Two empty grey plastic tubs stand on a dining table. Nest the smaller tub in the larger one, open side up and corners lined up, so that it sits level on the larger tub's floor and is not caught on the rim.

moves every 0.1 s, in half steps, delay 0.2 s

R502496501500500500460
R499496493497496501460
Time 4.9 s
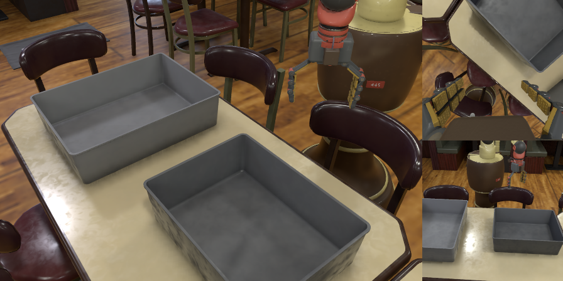C539 R566643460500600500401500516132e611516536

R493498480496488500460
R484500463493476501500
R476504450488468500500
R473510441486464501460
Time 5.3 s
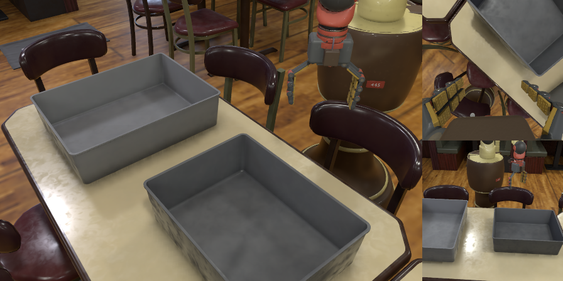C539 R565643457501600499401501511131e611517535

R473512439485464503460
R473516441485462503460
R475518442485462503460
R476526445483464502460
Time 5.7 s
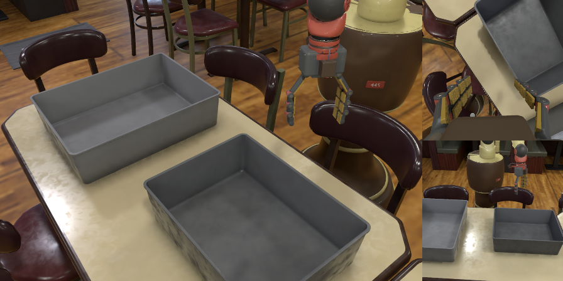C539 R558646443502599489402500482097e605524529

R477532448483464502460
R480540454486462501460
R483546461486462501468
R488546473486468501500
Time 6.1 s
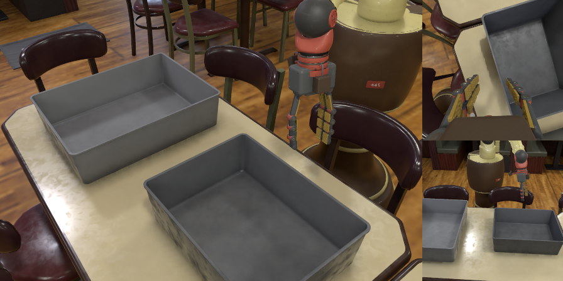C539 R554652434504598481408497461064e601531525

R493540484487474502500
R498522496492484502500
R502508501
hold
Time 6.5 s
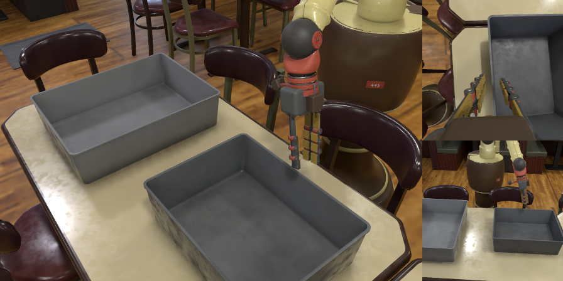C539 R551662428509596475419492442037e596541522

hold
hold
hold
hold
R504494505
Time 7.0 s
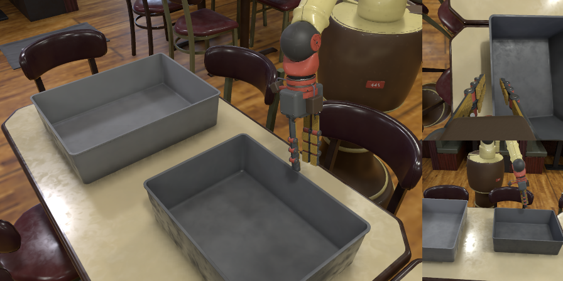C539 R551662428509596474419492442037e596541521

R504492505
hold
hold
hold
R502520501
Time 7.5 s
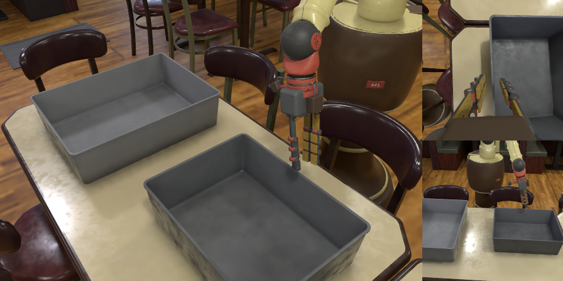C539 R551661429508596474419492442037e596540522

R497548501
R496582500
R493594496
R497590498
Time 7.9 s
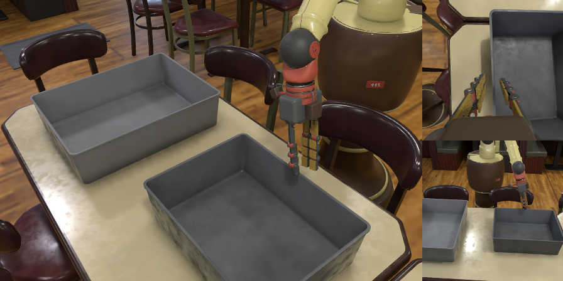C539 R551668429509596475419492441037e595543521

R498570499497500501479
R500542500
R502526501
R502508501
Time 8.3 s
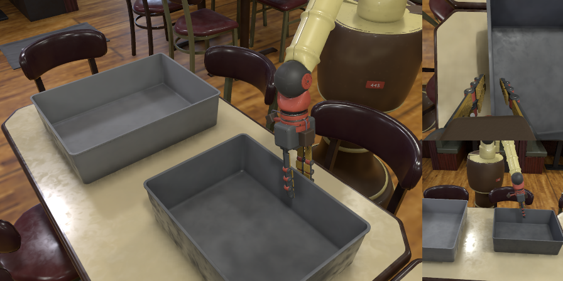C539 R549686428509596474419492441037e592556516

hold
hold
R502496501500500500482
hold
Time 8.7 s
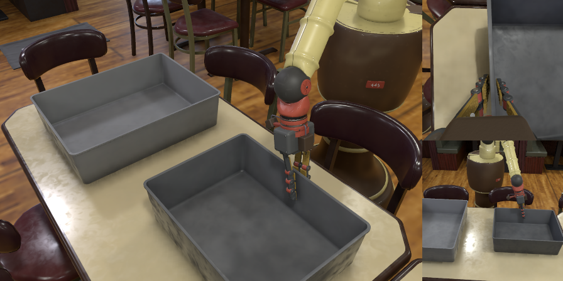C539 R549687427509596474419491442016e592557516

hold
hold
hold
hold
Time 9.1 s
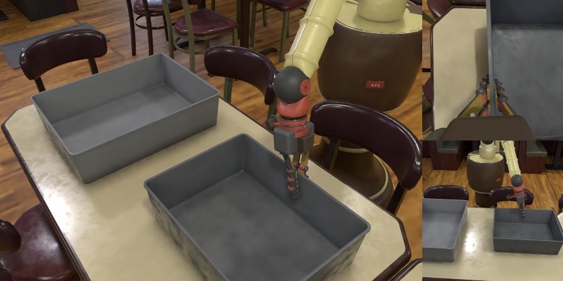C539 R549688427509596474419492442003e591558516

hold
hold
R502482504
R500464504
R492432507499504502500
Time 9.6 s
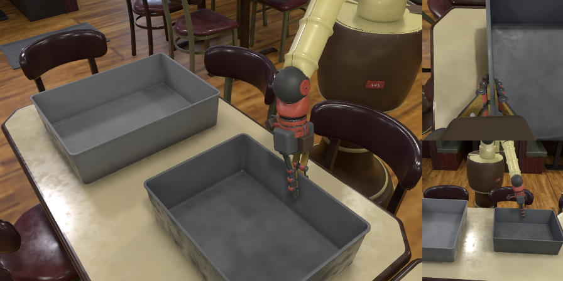C539 R549688427509596474419492442002e591558516

R483408509497508505500
R473392515493512508500
R468396521493512508500
R464416523496512507500
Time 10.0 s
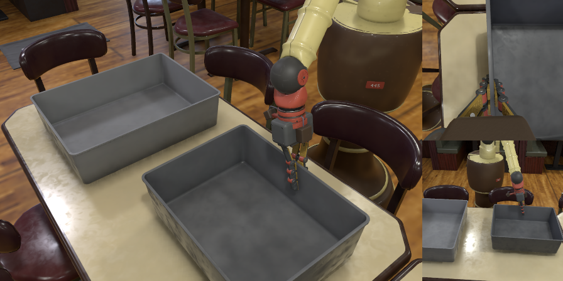C539 R548679429511597476417496444003e592552518

R469440519497510505500
R481464510496506507500
hold
R502490501496500507500
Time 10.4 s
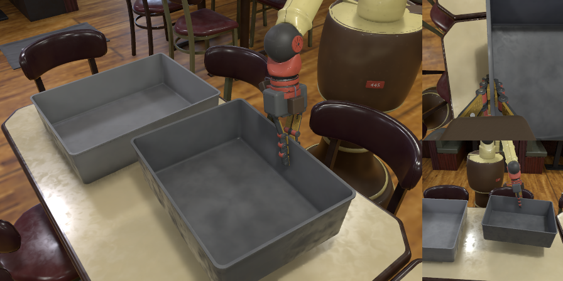C539 R541662433508596475412495452003e591542524

R503490502
R501490503495500509500
R501492503494500510500
hold
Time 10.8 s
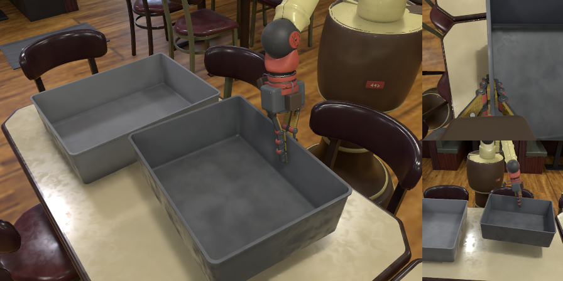C539 R541662433508596475412495452003e592541524

R500490500495500509500
hold
hold
hold
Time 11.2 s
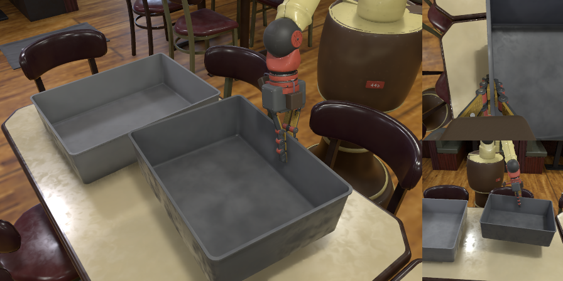C539 R541662433506596474412493452003e592541524

R486476513496508507500
R467462525496516507500
R443442539495524509500
R431436548496528507500
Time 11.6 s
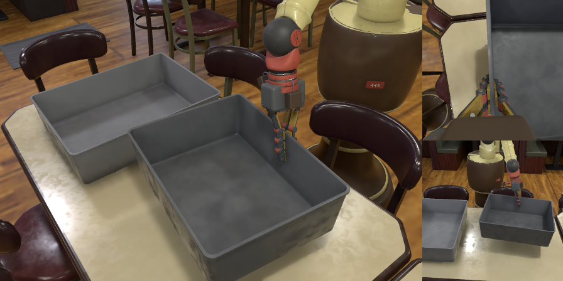C539 R538659435504596473410492457003e592539526

R421436554496532507500
R418442555496534507500
R416454558496536507500
R416458558496536507500
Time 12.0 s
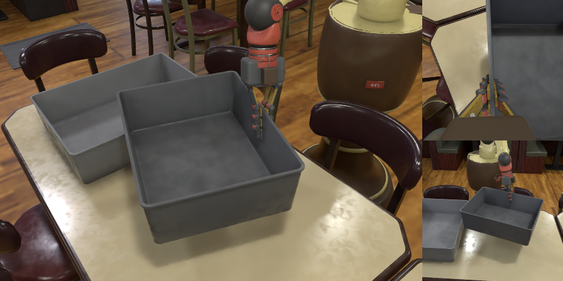C539 R523649445498596472403492478003e588533534

R415468560499536506500
R414474559498536508500
R414484559500536509500
R414488559500536509500
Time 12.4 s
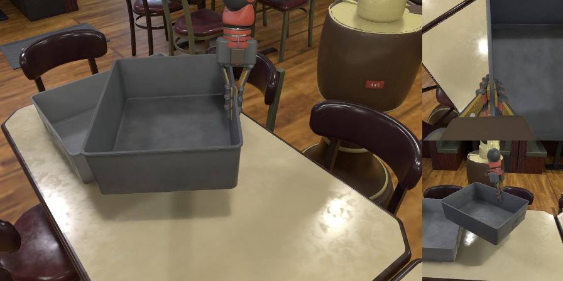C539 R506643457492596473400493505003e583531540

R415490560501536507500
R414494562499538506500
R415494560501536507500
R415494560502536508500
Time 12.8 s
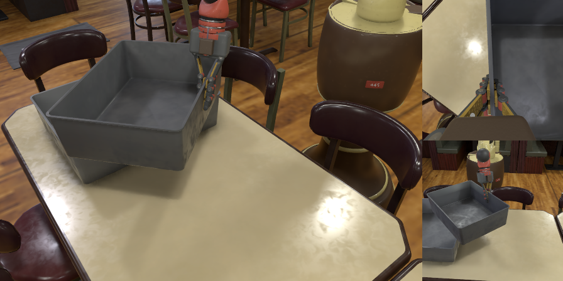C539 R488643469486596475405494531003e576534545

R415496560502536508500
R415498560501538507500
R415498560501536507500
R414498562502536508500
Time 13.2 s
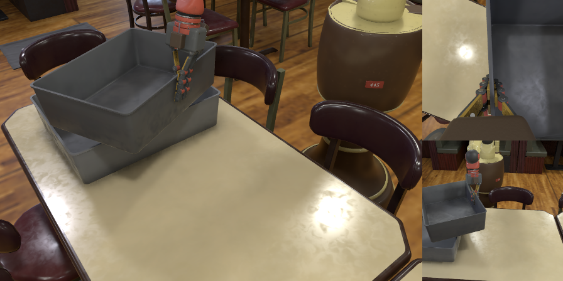C539 R471644480480596480417495555003e569540548

R414500562504536509500
R418500559505536507500
R434500548503528506500
R452496537503520506500
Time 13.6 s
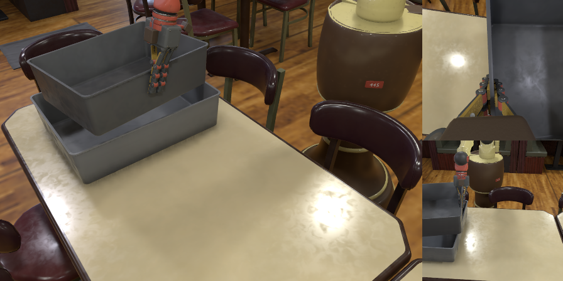C539 R453645492476596485434495575003e560549551

R477494521505510507500
R496490511506504506500
hold
R506492501
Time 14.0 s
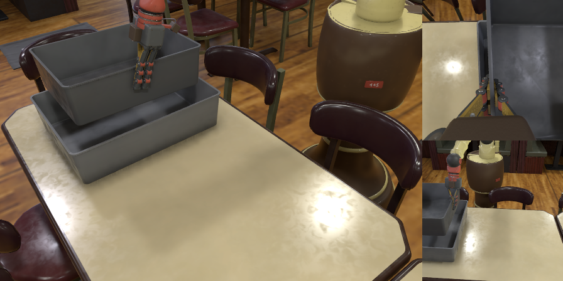C539 R446646497474596487442495582003e557554553

R503494502510500503500
hold
hold
R503490502506498506500
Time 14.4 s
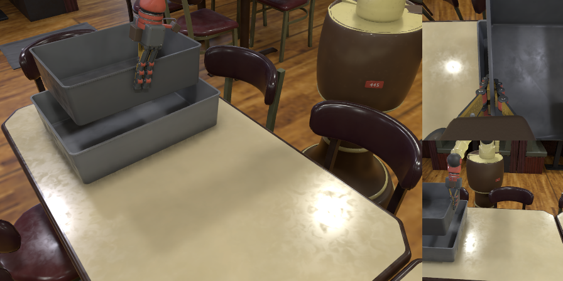C539 R446646497474596489442494581003e557554552

hold
R504488505509500505500
hold
R503492502507500504500
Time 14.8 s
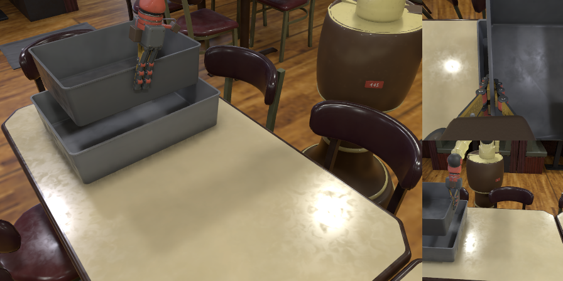C539 R446646497474596489442493581003e557555552

hold
R504492505507500504500
R504492505
hold
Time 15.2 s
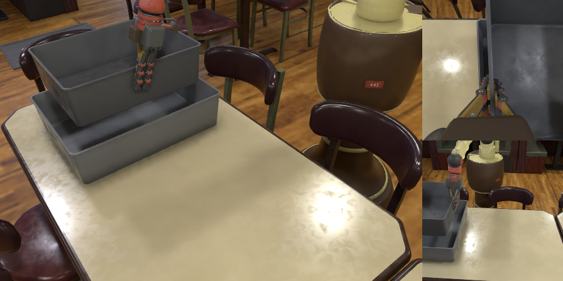C539 R446646497474596490442493581003e556555551

R503504502
R506528501
R506560501
R506586501
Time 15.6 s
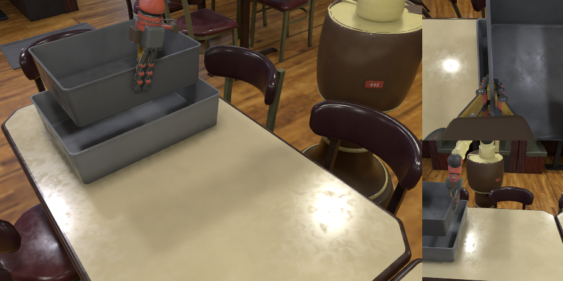C539 R446648497474596491442492581003e556557551

R503598502
R503604502
R504594505
R504580505
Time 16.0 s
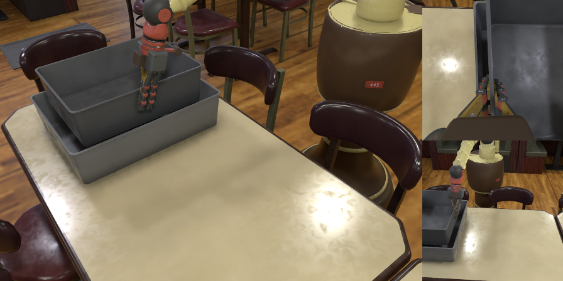C539 R447669496474596491442492581003e554567549

R504556505
R505538503
R503522502
R503512502
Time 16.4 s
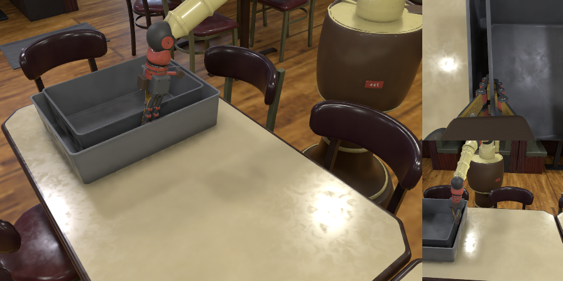C539 R447684497474596491442493581003e552576549

hold
R503494502
hold
hold
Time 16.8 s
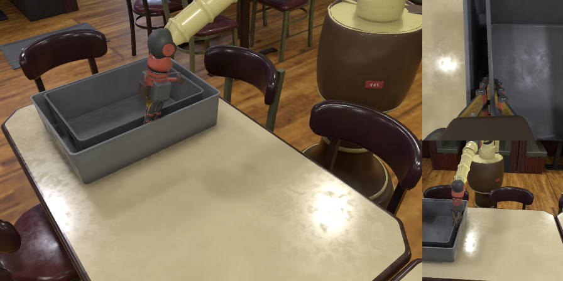C539 R447686496474596491442492581003e552579548

hold
R502496504500500500514
R502496504500500500507
hold
hold
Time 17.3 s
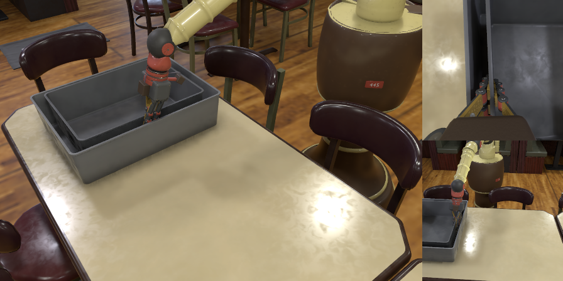C539 R446686497475596490442493581002e551580549

hold
hold
R505494503
R506472501
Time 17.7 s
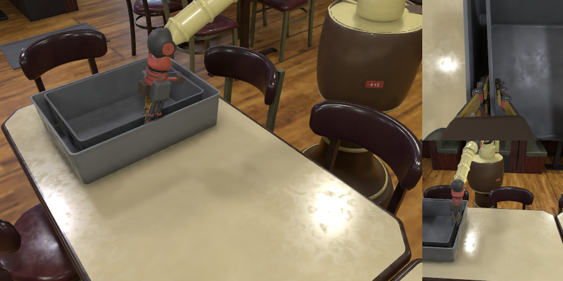C539 R447686497474596491442492581013e552579548

R507442499
R507408495
R510388494
R512376495
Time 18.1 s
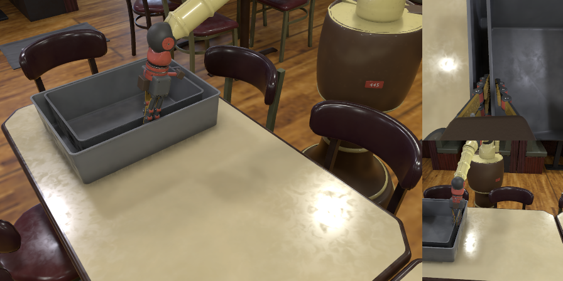C539 R447677496474596491442492581013e553572548

R515378497500500500540
R523384504
R535398511
R543422517501500498500
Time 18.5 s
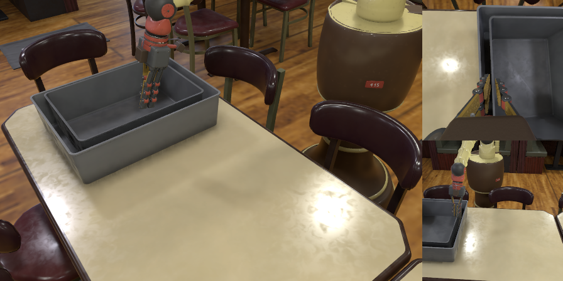C539 R449657495473596491442492581013e556560549

R545448518
R530474512
hold
R503498502
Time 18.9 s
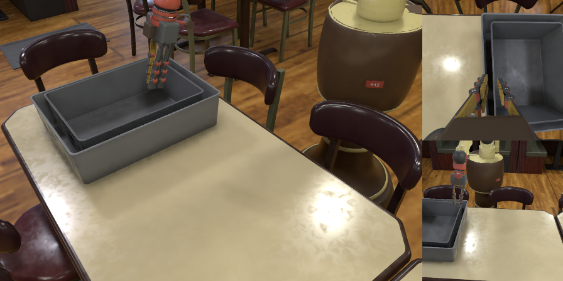C539 R457642498473596491442492581032e563543552

hold
hold
hold
hold
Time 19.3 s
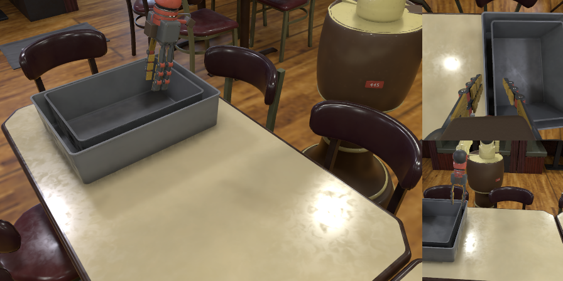C539 R457643498474596491442492581053e563543552

hold
hold
hold
hold
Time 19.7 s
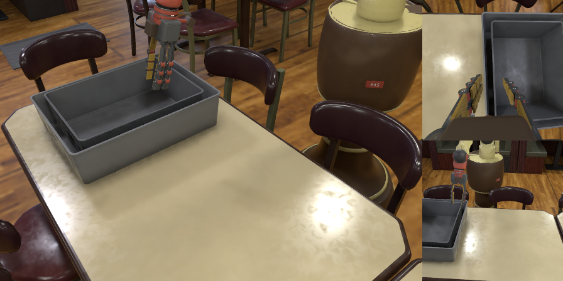C539 R457643498474596491442492581053e563543552

hold
hold
hold
hold
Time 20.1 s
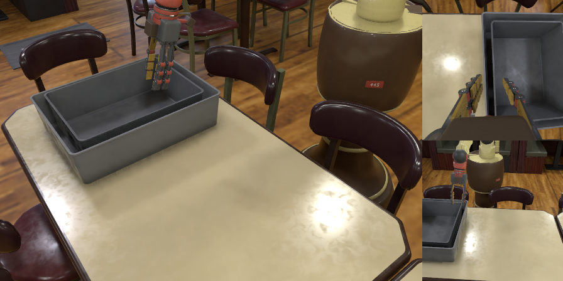C539 R457643498474596491442492581053e563543552

hold
hold
hold
hold
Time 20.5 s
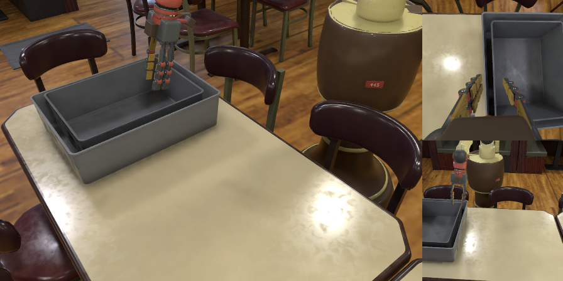C539 R457643498474596491442492581053e563543552

done
